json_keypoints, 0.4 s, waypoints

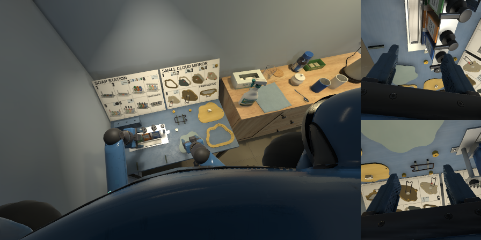R 351 -136 136, 63 3 -78, -5 100 0, 70. L 406 136 186, 24 -27 -93, 95 -14 28, 69. Base. Camera 91 -15 951, 44 -11 -89, -24 -97 0
{"right": {"points": [275.6, -140.3, 229.4, 353.4, -181.1, 136.1, 348.5, -91.3, 136.1]}, "left": {"points": [377.3, 169.2, 298.3, 448.1, 130.1, 199.1, 363.4, 142.3, 173.9]}, "base": [0.0, 0.0, 0.000]}

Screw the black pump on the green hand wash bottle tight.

{"right": {"points": [275.9, -140.2, 229.3, 353.7, -181.1, 136.0, 348.8, -91.2, 136.0]}, "left": {"points": [304.7, 145.8, 280.4, 390.3, 126.3, 187.2, 318.1, 75.8, 174.0]}}
